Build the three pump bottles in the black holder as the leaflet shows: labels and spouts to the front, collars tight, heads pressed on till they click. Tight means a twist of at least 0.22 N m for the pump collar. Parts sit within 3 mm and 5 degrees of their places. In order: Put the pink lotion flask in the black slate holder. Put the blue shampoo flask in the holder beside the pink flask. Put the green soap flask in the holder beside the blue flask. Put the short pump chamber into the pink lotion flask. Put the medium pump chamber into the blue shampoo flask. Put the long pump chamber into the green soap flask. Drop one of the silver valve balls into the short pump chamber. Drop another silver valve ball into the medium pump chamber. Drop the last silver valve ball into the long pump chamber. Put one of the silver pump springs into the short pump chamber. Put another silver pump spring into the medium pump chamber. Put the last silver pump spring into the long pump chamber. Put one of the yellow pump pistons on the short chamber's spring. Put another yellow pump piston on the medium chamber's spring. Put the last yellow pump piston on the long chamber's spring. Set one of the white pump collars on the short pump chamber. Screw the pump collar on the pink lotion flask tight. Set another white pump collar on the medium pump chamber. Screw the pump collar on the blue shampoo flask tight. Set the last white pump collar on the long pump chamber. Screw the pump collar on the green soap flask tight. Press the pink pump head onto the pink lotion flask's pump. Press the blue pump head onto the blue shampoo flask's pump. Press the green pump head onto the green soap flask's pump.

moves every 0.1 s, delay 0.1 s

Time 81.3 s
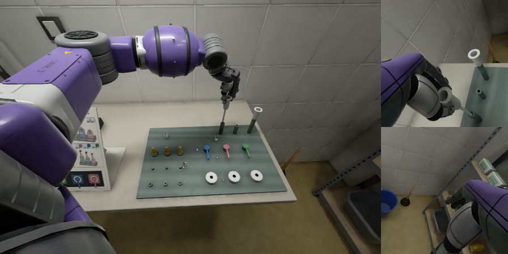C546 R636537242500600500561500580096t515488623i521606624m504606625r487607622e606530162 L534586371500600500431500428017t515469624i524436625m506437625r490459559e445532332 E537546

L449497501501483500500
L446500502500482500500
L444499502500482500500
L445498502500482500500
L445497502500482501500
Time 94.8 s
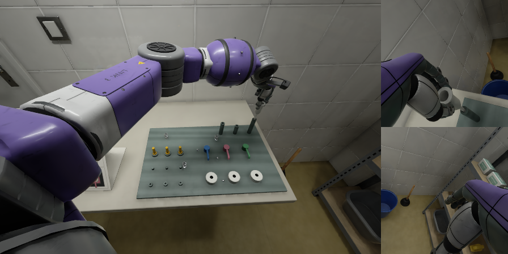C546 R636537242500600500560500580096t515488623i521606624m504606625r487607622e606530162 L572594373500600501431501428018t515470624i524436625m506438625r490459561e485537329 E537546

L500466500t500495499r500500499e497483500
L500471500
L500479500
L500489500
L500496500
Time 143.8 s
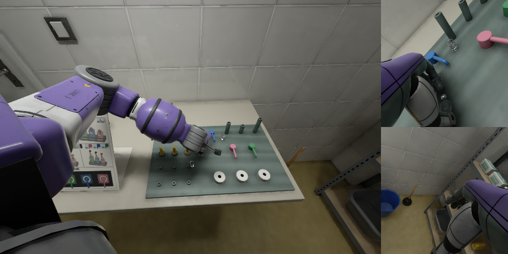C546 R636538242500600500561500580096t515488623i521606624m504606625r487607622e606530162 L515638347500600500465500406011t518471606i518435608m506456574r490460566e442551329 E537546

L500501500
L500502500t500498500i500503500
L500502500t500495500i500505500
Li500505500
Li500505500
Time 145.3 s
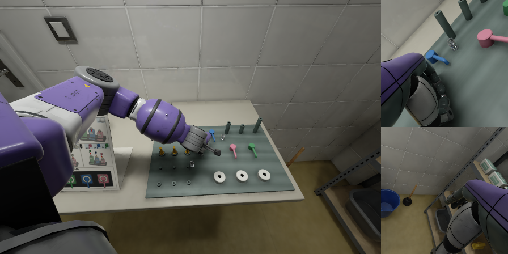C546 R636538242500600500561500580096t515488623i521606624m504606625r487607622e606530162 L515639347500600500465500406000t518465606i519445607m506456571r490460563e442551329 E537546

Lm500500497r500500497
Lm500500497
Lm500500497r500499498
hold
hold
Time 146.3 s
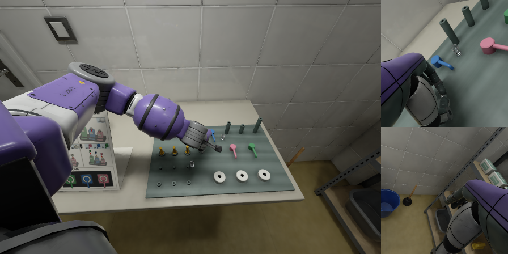C546 R636538242500600500561500580096t515488623i521606624m504606625r487607622e606530162 L515633347500600500465500406000t517465606i519445608m506455565r490458557e440549329 E537546

Lm500501502r500500502
Lm500501502
Lm500500502r500500502
L498498501500499500500
L490489505500496500500
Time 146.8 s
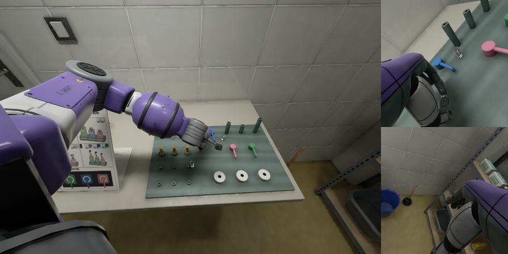C546 R636538242500600500561500580096t515488623i521606624m504606625r487607622e606530162 L515631347500600500465500406000t518465606i519445608m506456567r490458560e439548329 E537546

L479480510500494500500
L466477515500490500500e471483493
L458479518499488500500e467483489
L455481519500487500500e466486486
L454482519500487500500
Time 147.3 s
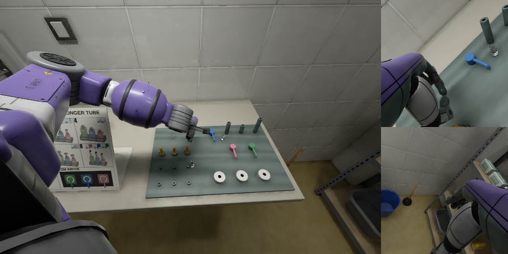C546 R636538242500600500560500580096t515488623i521606624m504606625r487607622e606530162 L502622353500600500479500402000t518465606i519445608m506456568r490458560e427542326 E537546

L454483518500487500500
L454482518500487500500
L453483517500487501500
L453483516500487501500
L452483515500487500500
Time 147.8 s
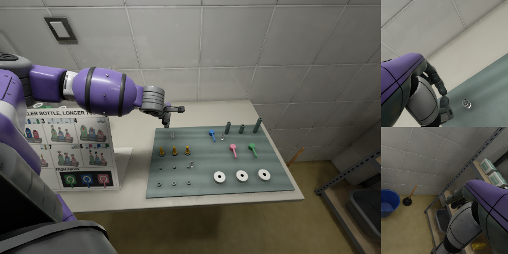C546 R636538242500600500560500580096t515488623i521606624m504606625r487607622e606530161 L476612363500600500503500400000t518465606i519445608m506456568r490458560e410536315 E537546

L452483514500488500500
L452483514500488500500
L452484513500488501500
L452484512500488501500
L452486510500488500500e485500481
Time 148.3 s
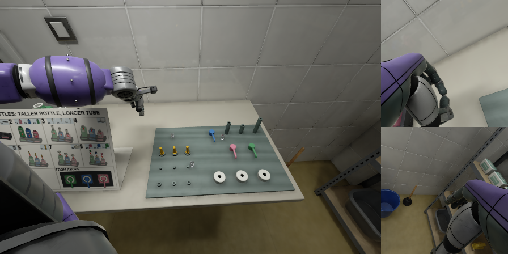C546 R636538242500600500561500580096t515488623i521606624m504606625r487607622e606530161 L447602372500600500529500404000t518465606i519445608m506456568r490458560e398533303 E537546

L450488510500488500500e486502481
L450492509500488500500
L449494509500487501500
L447496507500487501500
L447496506500488500500
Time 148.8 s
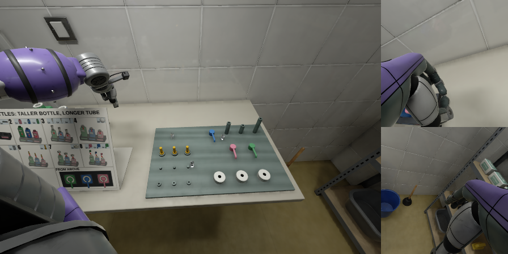C546 R636538242500600500561500580096t515488623i521606624m504606625r487607622e606530162 L419597377500600499551499414000t518465606i519445608m506456568r490458560e391532294 E537546

L447496505500488500500i500503498
L449496505501488501500e496501492
L449496504501488501500e497503494
L449497502500488500500i501504498r500500499e498503496
L448497501500488500500m500500499
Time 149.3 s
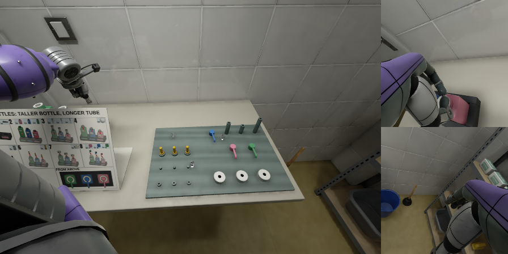C546 R636538242500600500561500580096t515488623i521606624m504606625r487607622e606530161 L393595379500600500567500426000t518465606i519445608m507456568r490458560e389533289 E537546

L448497500500488501500
L447496499500488501500i500504497m500500498r500500499
L448496498500488501500t500496498
L448496497501487501500r500500498
L450497497501488501500m500500499
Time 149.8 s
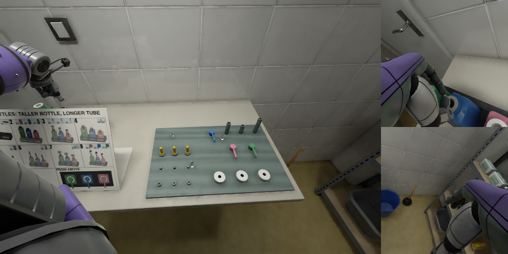C546 R636538242500600500561500580096t515488623i521606624m504606625r487607622e606530161 L364594379501600499582499443000t518465606i519445608m507456566r490458559e390533290 E537546

L450497496500489501500
L458497496500490501500
L468497497500492501500
L483498498
L495499500501499501500
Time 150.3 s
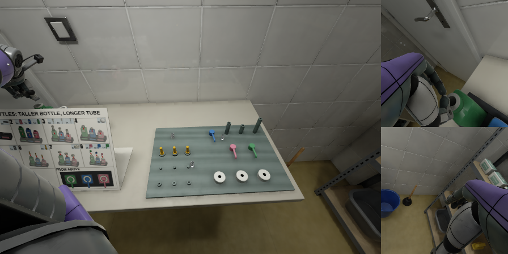C546 R636538242500600500561500580096t515488623i521606624m504606625r487607622e606530161 L339592377500600499592499461000t518465606i519445608m507456565r490458557e395533299 E537546

hold
hold
L501513501
L500523501
L500518501
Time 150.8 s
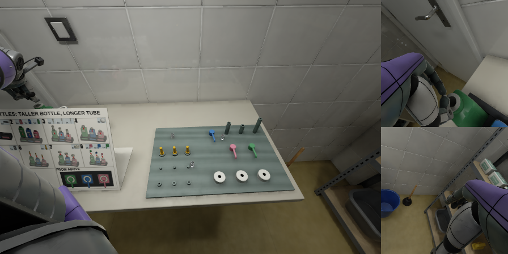C546 R636538242500600500561500580096t515488623i521606624m504606625r487607622e606530162 L339596377500600500592500462000t518465606i519445608m507456565r490458557e396533301 E537546

L499508500
hold
L500500500
hold
hold
L500500500500500499500t501497499i501504498
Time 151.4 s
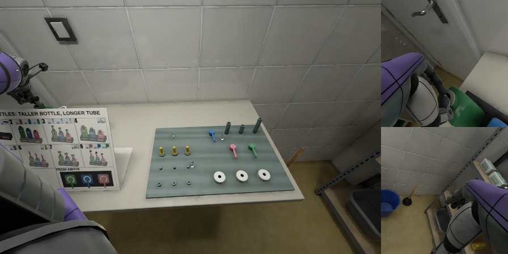C546 R636538242500600500561500580096t515488623i521606624m504606625r487607622e606530161 L339599377500600500592500462000t518465606i519445608m507456565r490458557e397534303 E537546

L500499500t500499500i500501500
L500498500t500501500i500499500
L500498500t500502500i500498500
L500498500t500503500i500498500
L500497500t500506500i499492500m500501504r500501503
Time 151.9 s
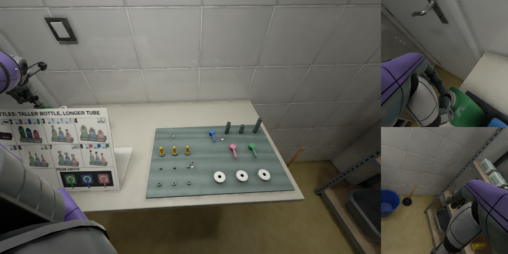C546 R636538242500600500561500580096t515488623i521606624m504606625r487607622e606530161 L339598377500600500592500462001t518466606i519444608m507456565r490458557e397534303 E537546

Lt500506501i499492499m500500506r500501505
Lt499503500m500500506r500501506
Lm500500505r500501505
Lr500500504
L500498500
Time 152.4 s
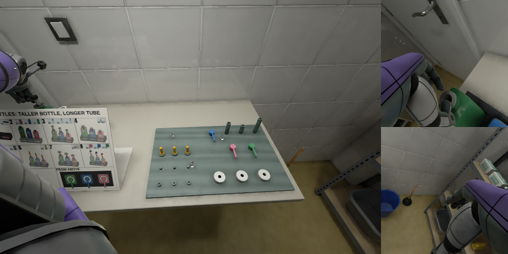C546 R636538242500600500561500580096t515488623i521606624m504606625r487607622e606530161 L339598377501600500592500462010t517471607i518435607m507456572r490460564e397534302 E537546

L500491500m500500501
L500485500
L500489500
hold
L500500500
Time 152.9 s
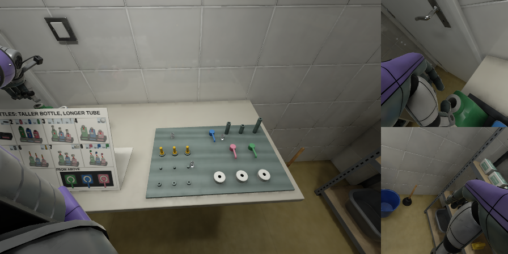C546 R636538242500600500561500580096t515488623i521606624m504606625r487607622e606530161 L339593377500600500592500462010t517471607i518435607m507457574r490459566e396533301 E537546

hold
Li500500501
Lt501503504i499496506
Lt501513514i497484515
Lt500527518i497469516
Lt499534511i499467508
Lt499526502
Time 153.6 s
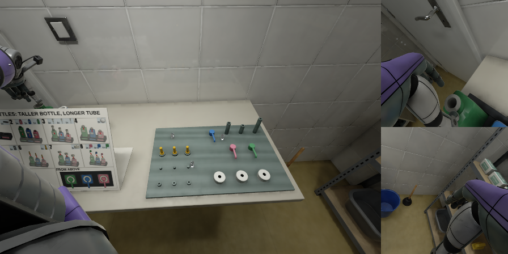C546 R636538242500600500561500580096t515488623i521606624m504606625r487607622e606530161 L339593377500600500592500462044t518491624i514409626m507457574r490459566e396533301 E537546

Lt498513498i501491498
Lt498506499
hold
hold
L517498501499501500500
L534495503499502500500t500493501i500503501e487501480
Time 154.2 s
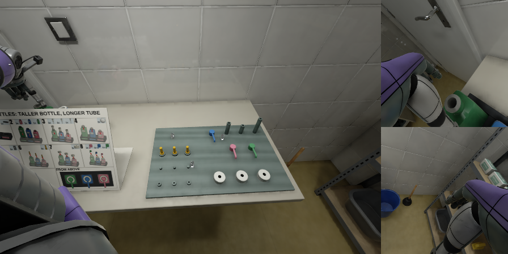C546 R636538242500600500561500580096t515488623i521606624m504606625r487607622e606530161 L339593377500600500592500462072t515512623i515394624m507457574r490459566e396533301 E537546

L544494503500504500500t500489502i500508502
L550496503501506500500t500487501i500511502
L553500503500507500500t500488500i500513501
L554504503499508500500t500490500i500511500
L554506503499508499500t500489500i500510500
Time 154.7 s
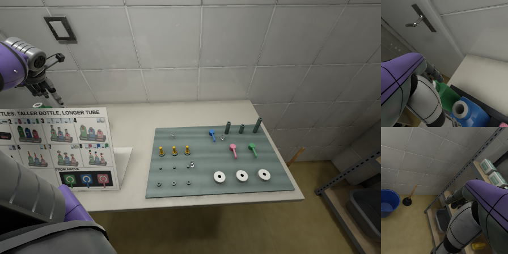C546 R636537242500600500561500580096t515488623i521606624m504606625r487607622e606530162 L362591378499600500589501454051t515498625i515407626m507457574r490459566e390532291 E537546

L554507502500509499500t500487500i500510500
L552507501500509499500t500489500i500510500
L553508500499508499500t500491500i500510500
L553508500499508499500t500492500i500512500
L553508500500509500500t500499499i500505499
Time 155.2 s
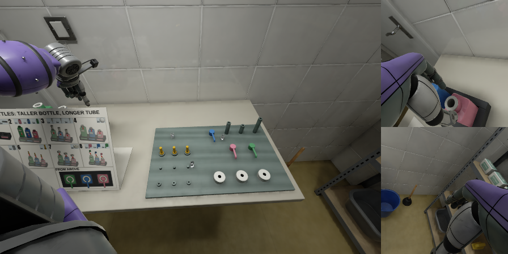C546 R636538242500600500561500580096t515488623i521606624m504606625r487607622e606530162 L388594379500600500581500442028t515482625i515422626m507457574r490459566e391532292 E537546

L552508499500508500500t501485497i502517496m500500498r500500498
L552508498499508499500t500497500i500503500m500500501r500501500
L552507498499508499500
L553507498500509500500t500492498i500508498m499500500r500500499
L552508498500509500500t500501500i499499500m499500500r500500501
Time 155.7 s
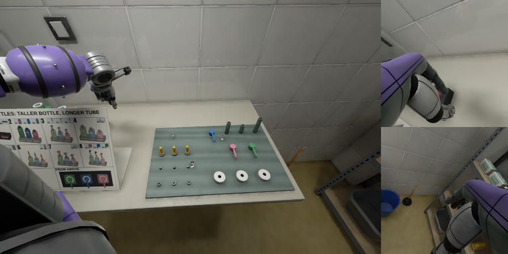C546 R636538242500600500561500580096t515488623i521606624m504606625r487607622e606530162 L420598378500600500570500429012t515473624i516434625m507457574r490460566e395532300 E537546

L553508497500508499500r500500501
L552507496500508499500m500500501
L551507496500508500500
L553508496500508500500e525501524
L553508495499509500500i500499500e528500524
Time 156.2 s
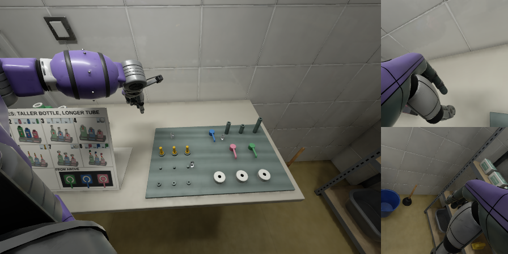C546 R636538242500600500561500580096t515488623i521606624m504606625r487607622e606530162 L449602376500600500558500418013t515473624i515434625m506457575r490460566e405534311 E537546

L551506495500509500500e529501522
L551508493500508500500
L553507493500508500500
L552508494500508500500
L552508493500509499500
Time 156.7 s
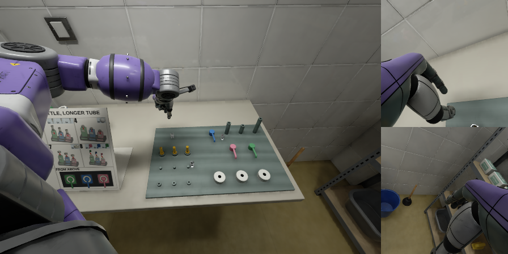C546 R636538242500600500561500580096t515488623i521606624m504606625r487607622e606530162 L475607374500600500545500411013t515473624i515433625m506457575r490460566e422536324 E537546

L552508492500509499500e538503515
L552507492500509500500e539504513
L552506492500509500500e539506510
L552508491500508500500e541507508
L551507491500507499500e541506505
